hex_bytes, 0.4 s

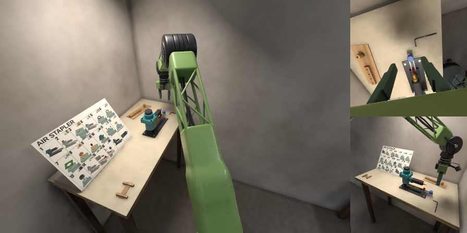R -80 561 1042, 0 100 0, 94 0 -35, 60. Base. Head -23 35. Camera 707, 0 57 82, 100 0 0

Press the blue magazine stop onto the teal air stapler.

done
